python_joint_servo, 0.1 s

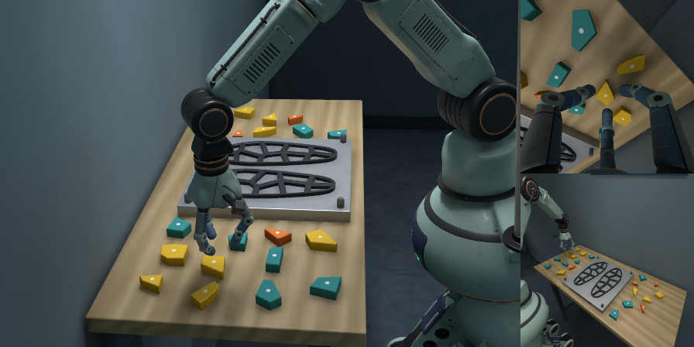R joints -26 30 97 -5 48 21, 458 220 97, -1 -1 -100, 99 13 -1, 41, tips 0 -28 146, 25 14 147, -25 14 147. Torso joints 291. Base. Camera 235 1233 784, 12 -87 -47, -99 -12 -4
arm.servo_j([-0.445, 0.528, 1.689, -0.081, 0.834, 0.364])
arm.gripper.move(0.041)
arm.move_thumb(0.000, -0.028, 0.146)
arm.move_index(0.025, 0.014, 0.147)
arm.move_middle(-0.025, 0.014, 0.147)
torso.move(0.291)
base.move(0.000, 0.000, 0.000)

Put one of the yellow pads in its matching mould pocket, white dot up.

arm.servo_j([-0.502, 0.642, 1.550, -0.083, 0.851, 0.586])
arm.move_index(0.025, 0.015, 0.147)
arm.move_middle(-0.024, 0.015, 0.147)
